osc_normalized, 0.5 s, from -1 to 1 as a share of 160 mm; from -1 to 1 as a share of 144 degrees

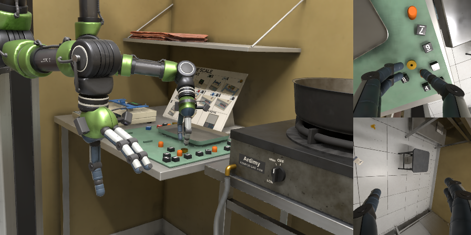R 336 -398 148, 48 -34 -81, 66 -47 58, 126, tips 0 -75 146, 12 74 147, -12 74 147. L 423 225 61, 0 1 -100, 25 -97 -1, 35, tips 0 26 146, 12 -26 147, -12 -25 146. Base. Camera 498 -1076 423, -8 97 -21, 99 9 5

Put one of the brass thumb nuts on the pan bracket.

[0.000, 0.000, 0.000, 0.000, 0.000, 0.000, -1.00, 0.000, 0.000, 0.000, 0.000, 0.000, 0.000, 0.000, 0.000, 0.000, -0.004, 0.006, -0.181, -0.003, -0.004, 0.003, 0.45, 0.000, 0.000, 0.000, 0.000, 0.000, 0.000, 0.000, 0.000, 0.000, 0.000, 0.000, 0.000]
